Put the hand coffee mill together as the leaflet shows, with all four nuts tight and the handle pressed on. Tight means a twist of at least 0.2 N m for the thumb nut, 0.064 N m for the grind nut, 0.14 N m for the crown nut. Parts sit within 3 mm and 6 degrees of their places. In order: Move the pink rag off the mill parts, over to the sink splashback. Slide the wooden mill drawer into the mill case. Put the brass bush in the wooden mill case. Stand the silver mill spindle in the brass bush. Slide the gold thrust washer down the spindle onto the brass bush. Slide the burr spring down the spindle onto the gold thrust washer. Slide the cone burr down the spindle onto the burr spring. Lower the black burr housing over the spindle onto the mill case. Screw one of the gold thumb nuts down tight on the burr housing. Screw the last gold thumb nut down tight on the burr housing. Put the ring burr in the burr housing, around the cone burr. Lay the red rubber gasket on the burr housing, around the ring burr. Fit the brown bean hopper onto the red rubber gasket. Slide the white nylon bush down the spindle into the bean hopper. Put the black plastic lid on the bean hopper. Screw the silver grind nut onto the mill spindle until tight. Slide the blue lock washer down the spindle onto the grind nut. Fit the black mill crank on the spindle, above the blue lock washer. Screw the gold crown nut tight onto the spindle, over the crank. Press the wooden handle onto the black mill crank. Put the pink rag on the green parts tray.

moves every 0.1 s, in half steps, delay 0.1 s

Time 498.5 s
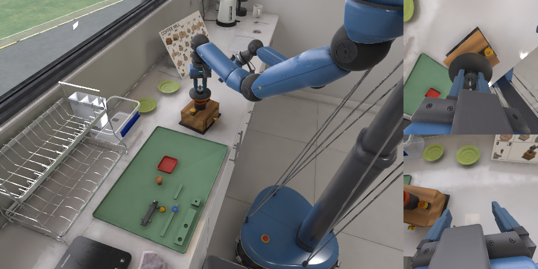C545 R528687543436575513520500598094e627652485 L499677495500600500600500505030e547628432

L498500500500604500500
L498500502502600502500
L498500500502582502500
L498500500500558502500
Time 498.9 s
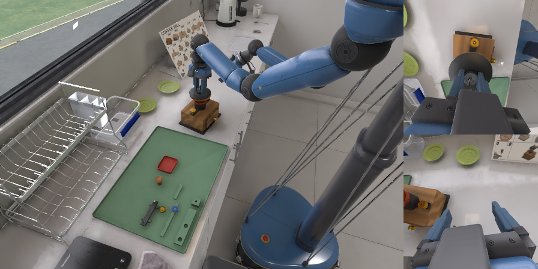C545 R528687543436575513520500598094e627652485 L499678495501600501576500435030e547628432

L498500502500530500500
L498500502500510500500
hold
hold
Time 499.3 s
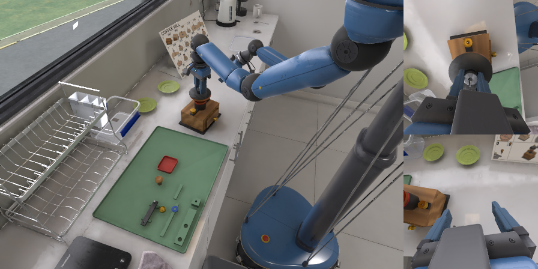C545 R528687543436575513520500598094e627652485 L499678495501600500561500421030e547628432

L498500500502544502500
L498500500502586502500
L498500502500602502500
L498500502500604500500
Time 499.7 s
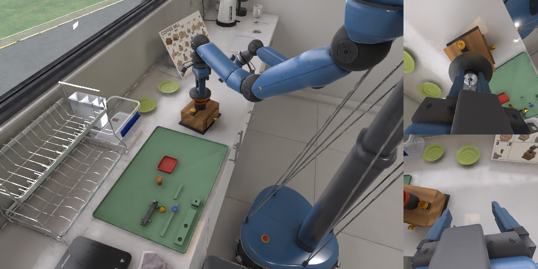C545 R528687543436575513520500598094e627652485 L499678495500600500524500403030e547629431

L498500502502604500500
L498500502502596500500
L498500502500560502500
hold
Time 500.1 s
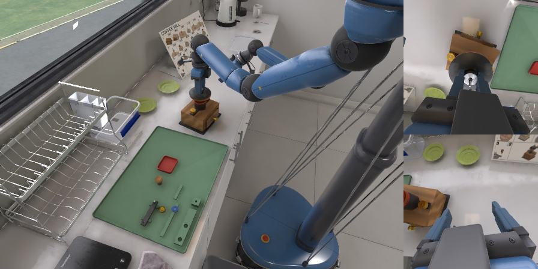C545 R528687543436575513520500598094e627652485 L499678494501600500454500411030e547629432

hold
L498500502502500500500
hold
hold
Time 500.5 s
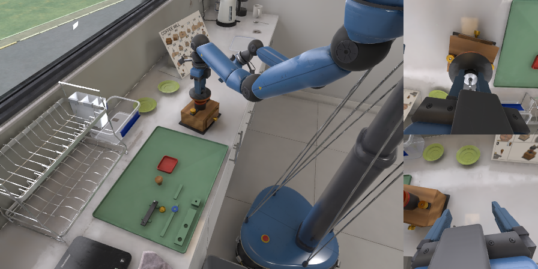C545 R528687543436575513520500598094e627652485 L499678494500600500450500413030e547629431

L498500502500498500514
L498500502500498500512
hold
hold
hold
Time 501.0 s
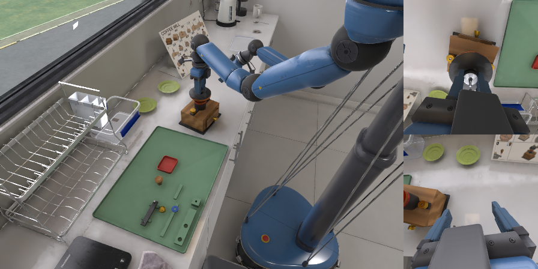C545 R528687543436575513520500598094e627652485 L499678495500600500450500413038e547628432

hold
L502498500
hold
hold
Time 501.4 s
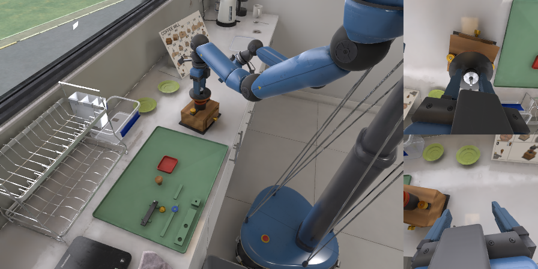C545 R528687543436575513520500598094e627652485 L499678495500600500451500413042e547628432

hold
R497492492500494504500 L500498500500496500500
R492486483499486506496 L498498500500490500500
R487478474497478508500 L500496498500482500500
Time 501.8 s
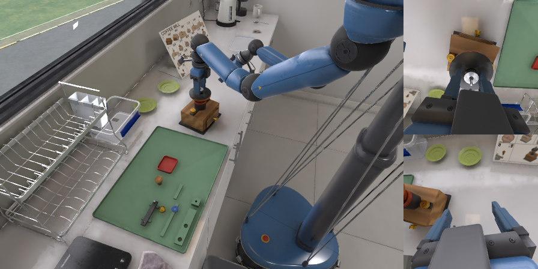C545 R527686542434574511517501599094e627652485 L499677495500600500453500412042e547628432

R486472468497472510493 L500494498500476500500
R486470466497470510500 L500494498500476500500
R486470464497468512497 L500492500500476500500
R486470462497468512500 L502492500500474500500
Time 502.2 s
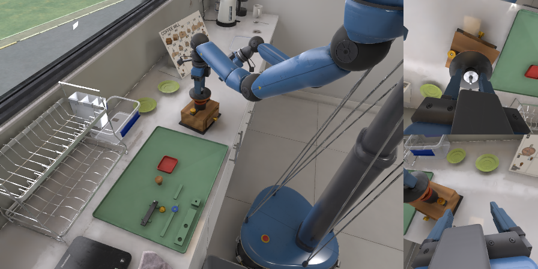C545 R524680535428570495496503600084e627652486 L499676494500600500468500405042e547628432

R488468462497468510497 L502492500500474500500
R488468462497468510500 L500494498500476500500
R488470464497470512497 L500494498500476500500
R488470464497470512500 L500496498500476500500
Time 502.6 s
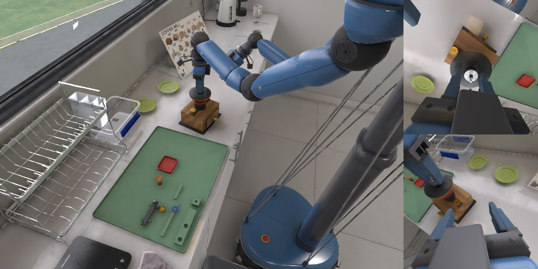C545 R521674527427563476472504596078e624651489 L499675495500600500487500401042e547628432

R488466464497468512497 L500494498500476500500
R490468465497468510500 L500494500500474500500
R490470463497470510495 L500492500500474500503
R488472462497470510500 L500492500500476500500
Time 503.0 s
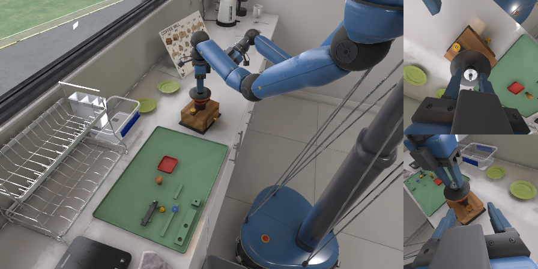C545 R519667519429557457450503587070e620649492 L499674494500600500507500400042e547628432

R486476464497468510494 L498492498500476500492
R482484464497468510500 L498494496500476500500
R476494467497468508492 L497496496500476500482
R469508470498470504500 L495498495500476500500
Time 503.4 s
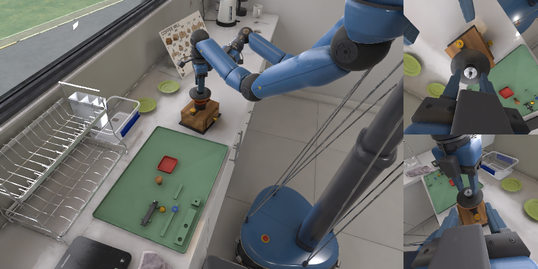C545 R515663511438551440431501572057e614646496 L498672494500600500525500403044e547628432

R463520473500472502492 L494496497500474500482
R465528476500474500500 L496496498500474500500
R466528478500476500496 L497498496500476500496
R474522483502482500500 L497498496500482500500
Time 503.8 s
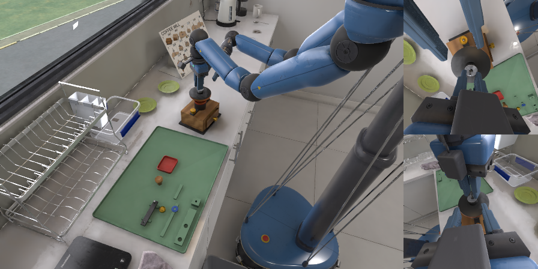C545 R507668505453549427416500554044e600638502 L497672493500600501545500411016e546628431

R484514486502488500500 L498498496500486500500
R493508493
R498502498
R500500500500500498500
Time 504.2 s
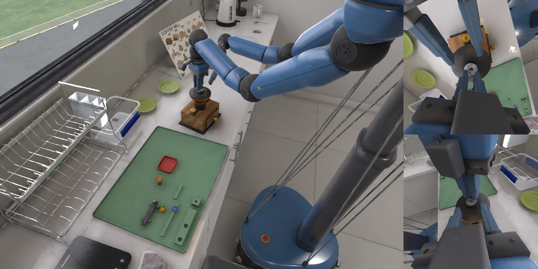C545 R504670503457549424413500549044e596635503 L497672493500600501551500414016e546628431

hold
R500498500500500500500
L500498500500500500496
R498502496 L498496502
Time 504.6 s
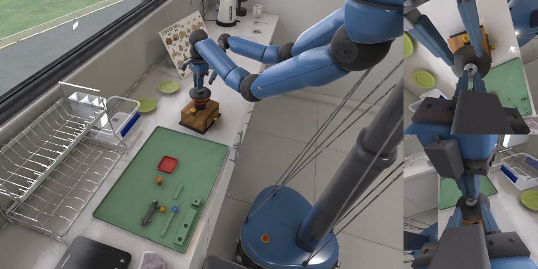C545 R504670503457550424413500549044e596634503 L497672493500600500551500414016e546628431

R497504494 L498496502500500500494
R493506489
R492508485500500500503 L502500498500500500490
R490510483
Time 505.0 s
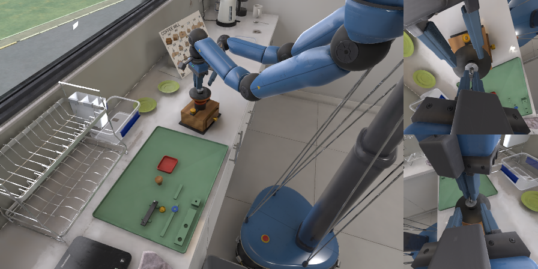C545 R503671501457550424413500549044e596634503 L497671493500600500551500414005e546628431

R490510483 L500500500
R492510485
R492510483500500500495
R490510483
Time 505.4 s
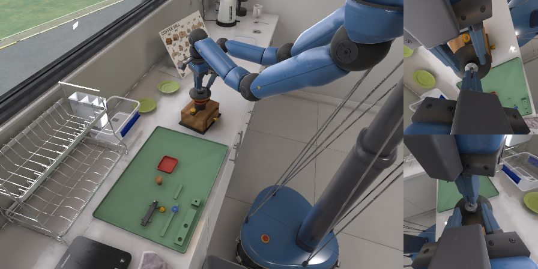C545 R501674497457550424413500549047e594634501 L497671493500600500551500414004e546628431

R490510487
R493508489500500500505
R495504491
R497500494
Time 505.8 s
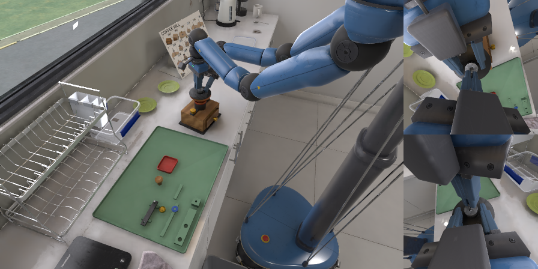C545 R499676494458550424413501549042e593633500 L497671493500600500551500414004e546628431

hold
R500500500
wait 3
R500498500500500500496
R500498498
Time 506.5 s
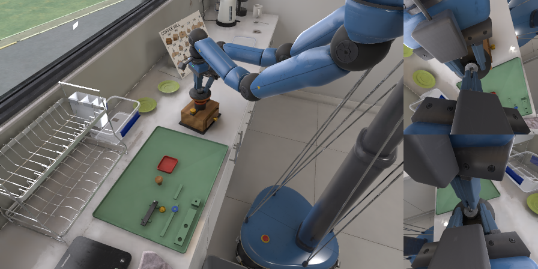C545 R499676494457550424413500549042e593633500 L497671493500600500551500414004e546628431

R500500498500500500492
hold
hold
hold
R500498500500500500466
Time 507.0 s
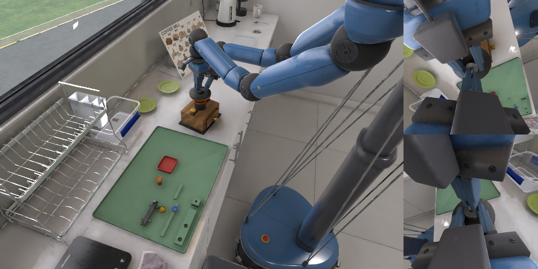C545 R499676494458550424413500549034e593633500 L497671493500600500551500414004e546628431

hold
hold
hold
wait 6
R502498498500504500500
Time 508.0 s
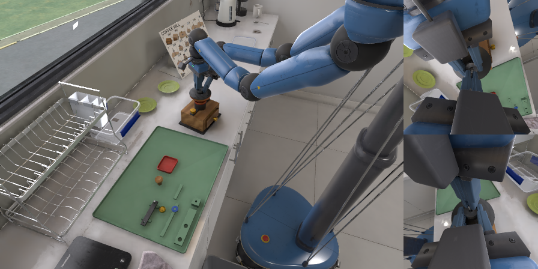C545 R499676494458550424413501549029e593633500 L497671493500600500551500414004e546628431

R502498498500510500500
R502498498500516500500
R502498498500520502500
R502498498500522502500
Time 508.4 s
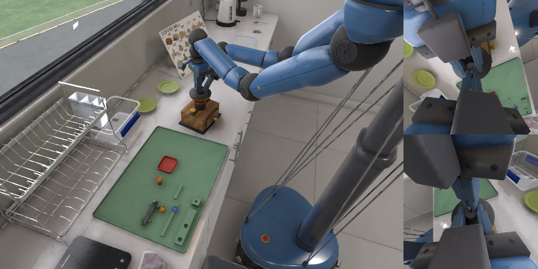C545 R499676494452550428417501555029e597637498 L497671493500600500550500414004e546628431

R502498498500522500500
R502498498500522500500
R502498500500522500500
R502498500498522500500
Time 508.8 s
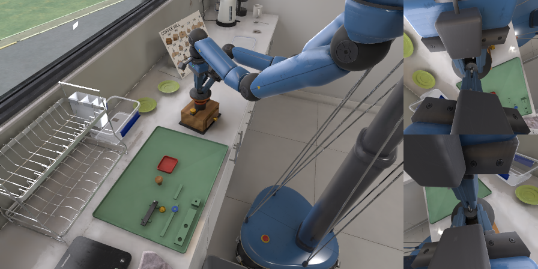C545 R499676494440550437427500569029e604643493 L497671493500600500550500414004e546628431

R502498498498524502500
R502498498500524500500
R502498498500522500500
R500498498500516500500
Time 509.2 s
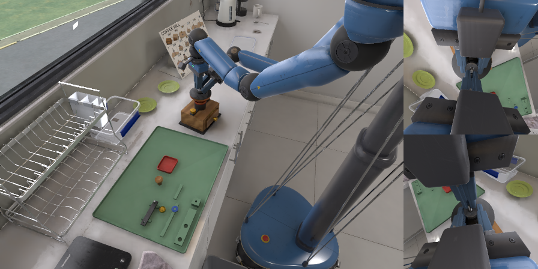C545 R499676494430550449441500581029e611647488 L497671493500600500550500414004e546628431

R500498498498512502500
hold
R502498498500502500500
hold
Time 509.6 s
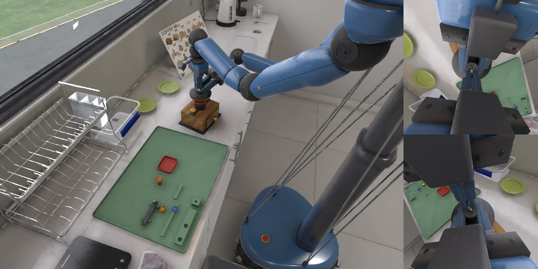C545 R499676494425550456449500586029e615649486 L497671493500600500550500414004e546628431

hold
hold
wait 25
R502498498500504500500
R502498500500510500500
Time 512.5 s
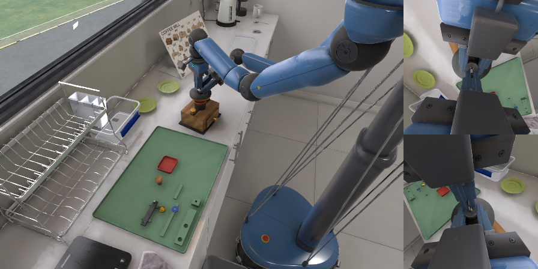C545 R499676494425550457450500587029e615649485 L497671493500600500550500414004e546628431

R502498500500514500500
R502498498500518500500
R500498498500522500500
R500498498500522502500
